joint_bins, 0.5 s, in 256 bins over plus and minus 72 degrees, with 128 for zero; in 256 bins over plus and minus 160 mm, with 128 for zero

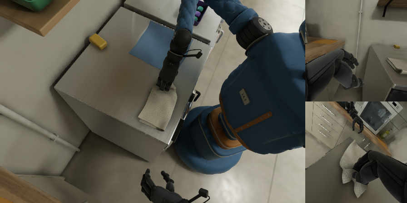R joints 116 75 -110 135 77 -46 19, 439 -224 883, 2 3 -100, 70 72 4, 0, tips 18 43 121, 25 61 125, 6 60 125, -13 53 121. L joints 81 51 -83 95 -71 22 -166, 611 115 875, -8 -72 -69, -93 31 -22, 43, tips 17 -17 123, 26 -77 124, 6 -77 124, -15 -77 121. Torso joints 248. Camera 694 107 1618, -21 -34 -92, -94 32 9

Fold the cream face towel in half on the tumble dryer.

127 133 127 130 128 128 125 39 125 97 140 130 147 134 128 140 132 127 136 128 128 128 128 128 128 128 128 115 128 128 128 128 128 128 128 128 128 128 128 128 128
